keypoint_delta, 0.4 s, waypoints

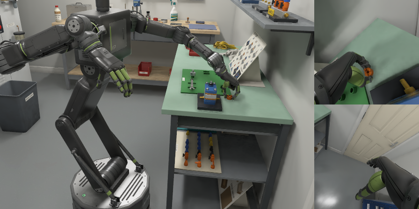R -135 352 826, 0 100 -1, 92 -1 -39, 96, tips 15 -12 123, 21 106 124, 4 106 125, -13 107 122, -28 104 102. L 417 612 1362, 0 100 1, -99 0 14, 25, tips 15 -25 125, 24 -65 126, 7 -65 126, -10 -43 56, -22 -42 51. Base. Camera 1489, 1 44 90, 100 -2 0

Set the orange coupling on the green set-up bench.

R500500500 L500501500469500504530500496t500514500i500483500m500484500r500503504l500502504 B500500500
